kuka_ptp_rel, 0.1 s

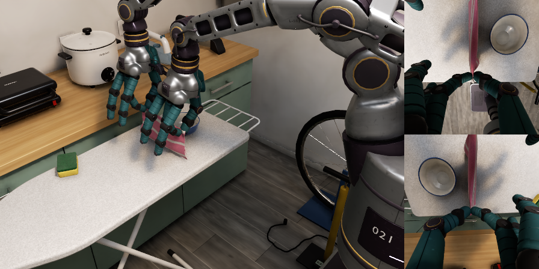R joints 65 27 -11 83 4 54 -75, 248 -902 1012, 4 6 -100, 100 -2 4, 0, tips 0 -17 230, 37 124 232, 0 9 232, -37 125 232. L joints -70 82 12 51 -20 60 83, 260 -693 1006, 3 -13 -99, -100 2 -3, 0, tips 0 19 233, 37 -123 232, 0 -9 232, -37 -123 233. Torso joints 163. Camera 963 127 1709, -58 -59 -56, -70 71 -2

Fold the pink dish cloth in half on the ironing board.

R: PTP_REL {A1 0.02, A2 0.08, A3 0.01, A4 0.01, A5 0.02, A6 -0.09, A7 -0.02}
L: PTP_REL {A1 0.08, A2 0.18, A3 -0.06, A4 0.06, A5 -0.02, A6 -0.25, A7 -0.05}
